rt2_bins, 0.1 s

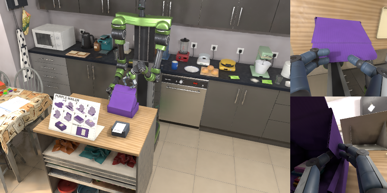R 518 -123 99, 96 19 21, 20 -98 -1, 0, tips 0 -10 145, 12 6 146, -12 7 145. L 494 26 247, 14 -18 -97, -12 -98 17, 40, tips 0 29 130, 12 -28 131, -12 -28 131. Base. Camera 2192 637 1249, -82 -22 -52, -28 96 4

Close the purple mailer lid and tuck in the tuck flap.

0 128 128 128 128 128 128 255 128 128 128 128 128 128 128 128 128 128 125 125 134 131 132 173 128 128 128 128 128 128 128 128 128 128 128 128
